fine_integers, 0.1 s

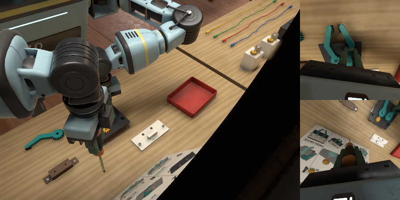R 551 -38 249, 0 0 -100, -71 71 0, 29. L 318 90 53, 0 0 -100, 20 98 0, 15. Base. Camera 838 -115 688, -53 42 -74, 60 80 2
55058,-3786,24925,-12047,29001,-48,2879,31841,9019,5304,3110,31259,9,1521,0,0,0

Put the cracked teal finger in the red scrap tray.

55020,-3779,24936,-12048,29003,-46,0,31729,9024,5893,3125,31261,0,31,-4,-1,0
